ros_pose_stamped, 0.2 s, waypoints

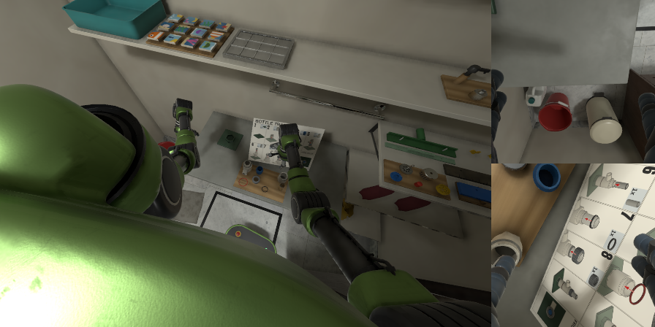R 586 79 200, 22 26 -94, 66 67 34, 117, tips 0 -68 146, 12 66 147, -12 66 147. L 443 594 189, 0 0 -100, -100 0 0, 126, tips 0 75 145, 12 -74 147, -12 -74 147. Base. Camera 92 32 1019, 41 20 -89, 45 -89 0
right_pose: {position: {x: 0.5860, y: 0.0786, z: 0.2000}, orientation: {x: 0.371, y: 0.912, z: 0.165, w: 0.056}}
right_gripper: {position: 0.1167}
right_thumb: {thumb_x: 0.0000, thumb_y: -0.0678, thumb_z: 0.1462}
right_index: {index_x: 0.0115, index_y: 0.0659, index_z: 0.1467}
right_middle: {middle_x: -0.0115, middle_y: 0.0659, middle_z: 0.1467}
left_pose: {position: {x: 0.4426, y: 0.5940, z: 0.1887}, orientation: {x: 0.707, y: -0.707, z: 0.000, w: 0.002}}
left_gripper: {position: 0.1261}
left_thumb: {thumb_x: 0.0000, thumb_y: 0.0752, thumb_z: 0.1454}
left_index: {index_x: 0.0115, index_y: -0.0741, index_z: 0.1465}
left_middle: {middle_x: -0.0115, middle_y: -0.0741, middle_z: 0.1465}
base: {forward: 0.0000, left: 0.0000, turn_left: 0.000}

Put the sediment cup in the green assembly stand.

right_pose: {position: {x: 0.5956, y: 0.0731, z: 0.2013}, orientation: {x: 0.208, y: 0.957, z: 0.178, w: 0.091}}
right_gripper: {position: 0.1090}
right_thumb: {thumb_x: 0.0000, thumb_y: -0.0638, thumb_z: 0.1452}
right_index: {index_x: 0.0115, index_y: 0.0609, index_z: 0.1467}
right_middle: {middle_x: -0.0115, middle_y: 0.0609, middle_z: 0.1467}
left_pose: {position: {x: 0.4427, y: 0.5939, z: 0.1887}, orientation: {x: 0.707, y: -0.707, z: 0.000, w: 0.001}}
